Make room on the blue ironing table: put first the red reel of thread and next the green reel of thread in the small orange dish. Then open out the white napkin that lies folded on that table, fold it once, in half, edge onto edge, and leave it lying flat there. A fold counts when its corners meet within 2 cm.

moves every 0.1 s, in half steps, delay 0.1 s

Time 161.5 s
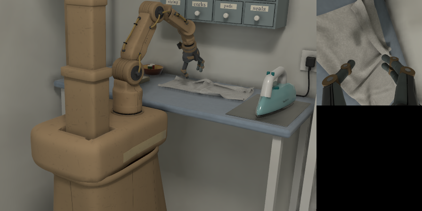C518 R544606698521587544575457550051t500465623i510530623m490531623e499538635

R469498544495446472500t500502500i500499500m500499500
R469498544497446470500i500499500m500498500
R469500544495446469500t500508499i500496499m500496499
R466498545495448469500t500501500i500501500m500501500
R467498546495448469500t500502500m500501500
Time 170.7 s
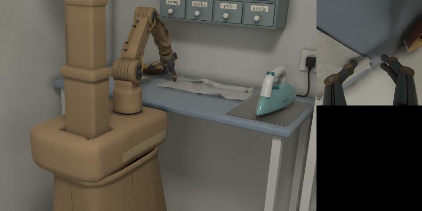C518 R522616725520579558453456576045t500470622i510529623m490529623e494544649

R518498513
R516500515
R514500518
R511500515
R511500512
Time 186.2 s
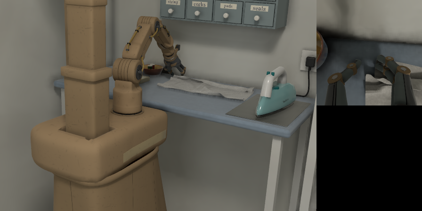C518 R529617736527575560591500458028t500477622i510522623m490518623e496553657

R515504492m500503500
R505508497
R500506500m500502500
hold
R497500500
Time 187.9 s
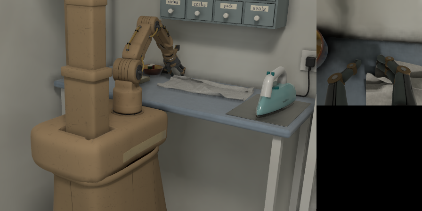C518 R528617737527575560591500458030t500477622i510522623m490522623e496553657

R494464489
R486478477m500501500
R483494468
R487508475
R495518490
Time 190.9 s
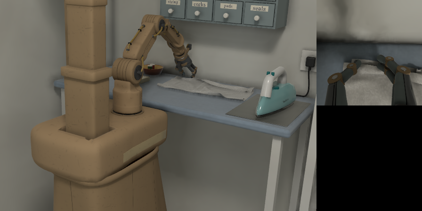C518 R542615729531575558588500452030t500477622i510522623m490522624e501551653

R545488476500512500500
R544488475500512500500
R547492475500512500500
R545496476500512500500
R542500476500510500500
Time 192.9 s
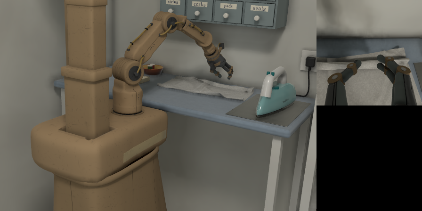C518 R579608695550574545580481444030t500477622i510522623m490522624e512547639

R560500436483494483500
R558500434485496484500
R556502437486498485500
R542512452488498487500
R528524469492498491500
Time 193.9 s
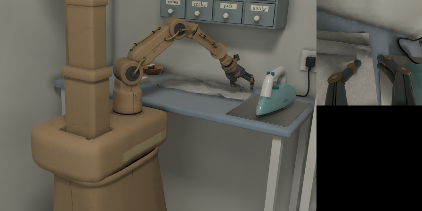C518 R598615675561571536578458453030t500477622i510522623m490522624e520551633

hold
hold
hold
R500502503
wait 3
R508506499
R514510499499498499500
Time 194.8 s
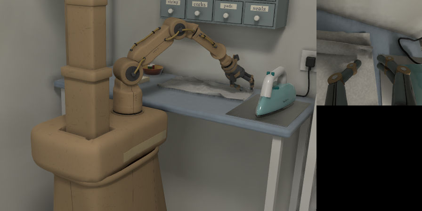C518 R598615675561571536578458453030t500477622i510522623m490522624e520552633

R513510501
R508508499
hold
hold
hold
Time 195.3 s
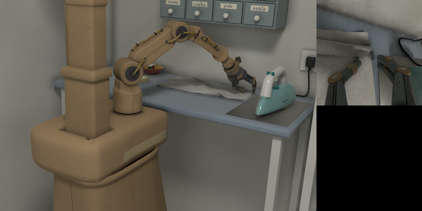C518 R600617675561571536578457454030t500477622i510522623m490522624e522554634

R503500505
R505500510
R505502512
R506502514
R508500515
R508500515
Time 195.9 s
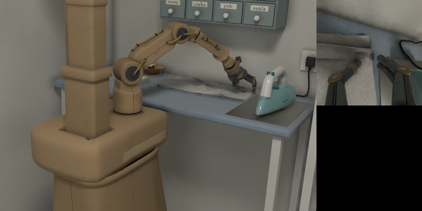C518 R601617677561571536578457454029t500478622i510522623m490522624e523556635

R509500516
R508500515
R506500508
hold
hold
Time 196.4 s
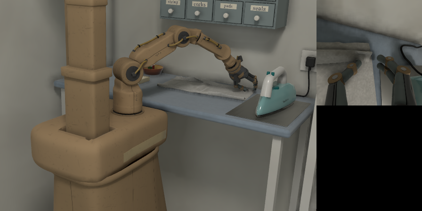C518 R603617681561571536578457454030t500477622i510522623m490522624e524559637

hold
R494484495t500494500i500506500m500505499
R488470489501502501500t500489500i500511500m500511499
R482468487503504505500t500484500i500516500m500516500
R480474490505508510500t500482500i500518500m500519500
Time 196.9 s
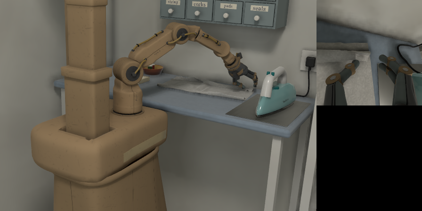C518 R601613680560571536578458453042t500471622i510528623m490527623e523556636

R480484493506512514500t500481500i500520500m500520500
R481494497507512517500t500482500i500520500m500520500
R483500498507512517500t500481500i500519500m500516500
R483502498507514517500t500485500i500515500m500513500
R483502498505514515500m500510499
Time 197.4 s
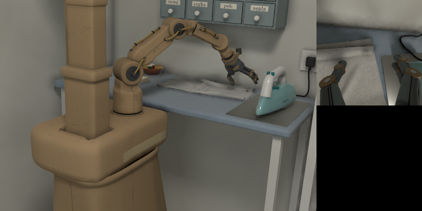C518 R595610678555576535577472442097t500444623i510556624m490555624e520552635

R483500498505514515500t500495500i500504500
R483500498505514515500
R483500498505514515500m500501500
R483500498505514515500
R483500498504514517500
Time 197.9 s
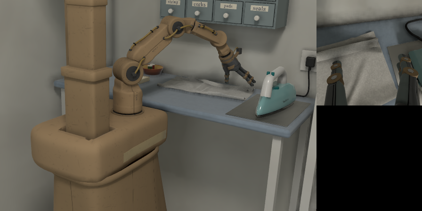C518 R590610678548582532571485431106t500436623i510563623m490563623e518550635

R483500498504514517500
R483500498505516515500
R483502498504516514500
R483502498502516515500
R484500497502516515500
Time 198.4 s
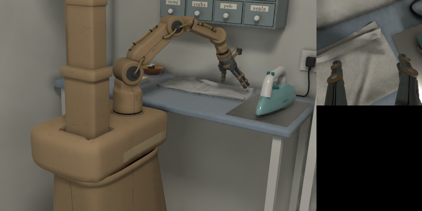C518 R585610677540587529561498421106t500436623i510563623m490563623e517550635

R484502497504514514500
R487508499503512511500
R492516501502508507500
R496522499500504506500
R499520499
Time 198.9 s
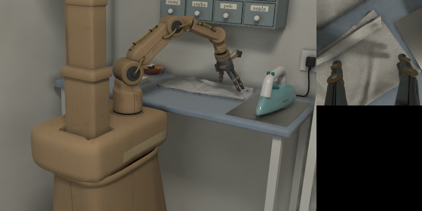C518 R581613677534590527552506415106t500436623i510563623m490563623e517550635

R501512499
hold
hold
hold
R501506501
R503514503500502500500
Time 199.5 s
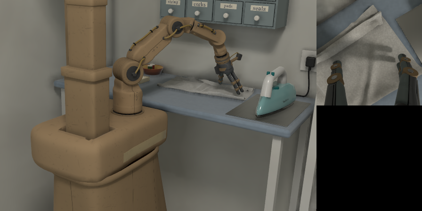C518 R581615677533590527552506415106t500436623i510563623m490563623e518550635

R501514501
R500512500
R500508500
hold
R500504497
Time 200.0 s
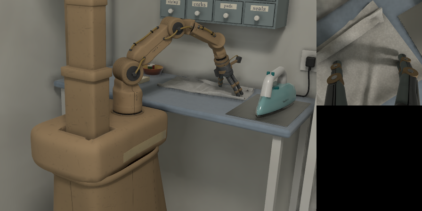C518 R581618677534590526551506414106t500436623i510563623m490563623e518551636

R498502493
R495502488
R494502486
R492502485
R492502485m500499501
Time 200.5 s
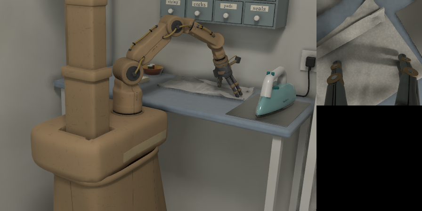C518 R580618675534590526551505414106t500436623i510563623m490563623e517549635

R492502485
R494502489
R498504493
R500504497501500501500
hold
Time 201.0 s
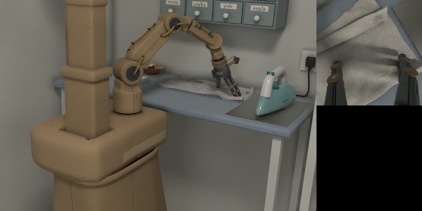C518 R578618672534590526551505414106t500436623i510563623m490562624e516547633

hold
R499478501501500501500t500503500i500497500m500497500
R495452506500496500500t500509500i500492500m500492500
R484450521498484496500t500512499i500489499m500489499
R472466537497472495500i500490499m500490499
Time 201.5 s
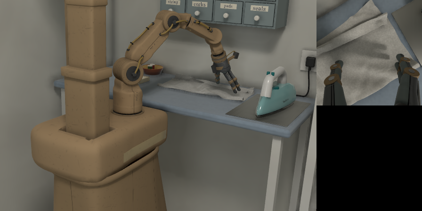C518 R577611673534590527554505416101t500442623i510557624m490557624e514545632

R464482546497464492500t500508499i500490499m500490499
R461494551495462490500t500507500i500488500m500489500
R461498551495462488500t500506500i500487500m500488500
R461500551497460489500t500506500i500487500m500488500
R461500551497460489500t500506500i500488500m500488500
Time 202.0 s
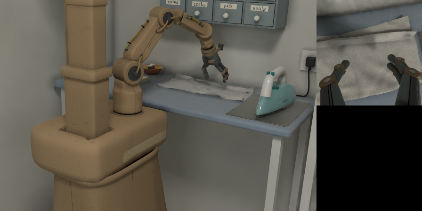C518 R566608686532588534579494439072t500454623i510540623m490541623e508542635

R461498551495462488500t500507500i500495500m500490500
R461498551495462488500t500508500i500495500m500495500
R462498549496462486500t500509500i500496500m500496500
R462498549498462485500t500509500m500498500
R461498551498464485500t500499500i500498500m500497500
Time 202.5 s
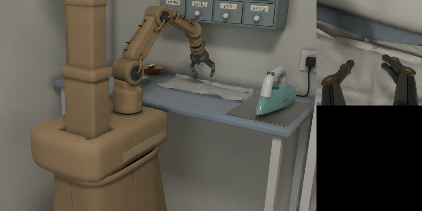C518 R555607700530586541594481471052t500464623i510531623m490530623e504542639

R461500551496464486500t500504499i500494499m500494499
R462500549498464485500t500503500i500499500m500499500
R463502548498464485500t500506499i500497500m500498500
R467506546499468486500t500502500i500502500m500503500
R479512535499478489500t500501500i500502500
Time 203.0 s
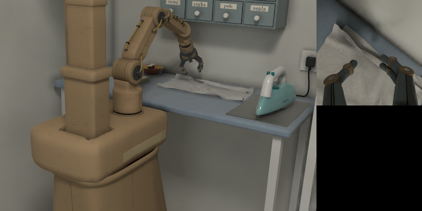C518 R544607714528583548594466505043t500470622i510527623m490527623e501543644

R491518522500486494500
R498522514m500501500
R503526508500496500500
R505526507
R504522504
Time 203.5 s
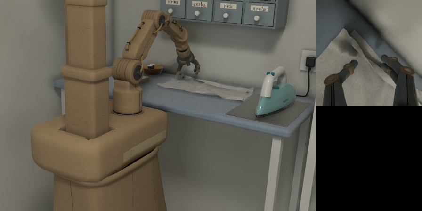C518 R542613719526582550591462514045t500470622i510529623m490529623e501547648

R503514503
hold
hold
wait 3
R503498497
hold
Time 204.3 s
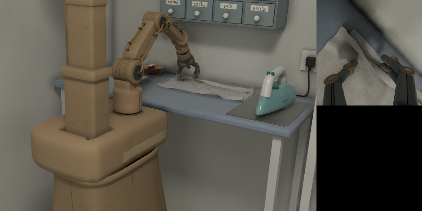C518 R542615720526582550591462514045t500470622i510529623m490529623e502548649

R504500498
hold
hold
R510500501504502498500
R520502504505506497500
R527502500505506497500
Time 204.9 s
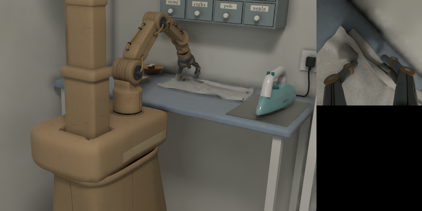C518 R543615720527582551591461513045t500470622i510529623m490529623e502548649

R531502495505506497500
R535500488503508497500
R535500485501508499500
R534498482503508500500
R536498481501510499500
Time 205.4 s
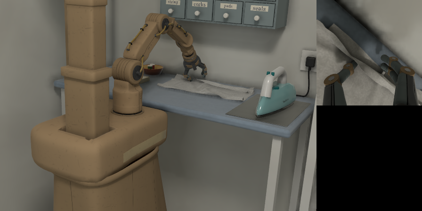C518 R551616718532579552591459506045t500470622i510529623m490529623e505550649

R536498481501510499500
R533498481500508500500
R531496480501508499500
R531496480501508499500
R519498488501506499500
